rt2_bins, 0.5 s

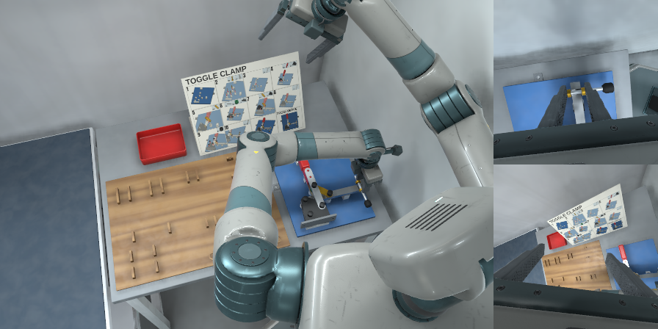R 683 220 557, 23 43 -87, -2 -89 -45, 128. L 582 -78 77, 6 -15 -99, -93 -38 0, 37. Camera -100 211 1292, 50 8 -86, 13 -99 -1

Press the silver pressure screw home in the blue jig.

0 128 128 128 128 128 128 0 129 128 121 129 128 127 255
